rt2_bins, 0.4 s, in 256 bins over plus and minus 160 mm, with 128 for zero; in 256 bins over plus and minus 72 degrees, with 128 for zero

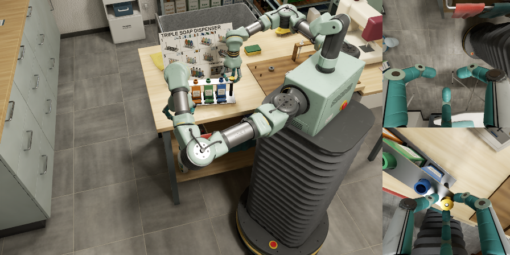R 506 -47 132, 0 0 -100, -52 -85 0, 34, tips 0 -25 147, 22 12 147, -21 12 146. L 321 460 314, 0 0 -100, 0 -100 0, 44, tips 0 30 132, 26 -15 133, -26 -15 133. Base. Camera -363 997 1231, 51 -44 -74, -68 -73 -4

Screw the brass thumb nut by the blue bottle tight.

0 126 127 128 129 129 127 239 128 135 126 121 124 125 135 124 125 128 128 128 128 128 128 177 128 128 128 128 128 128 128 128 128 128 128 128
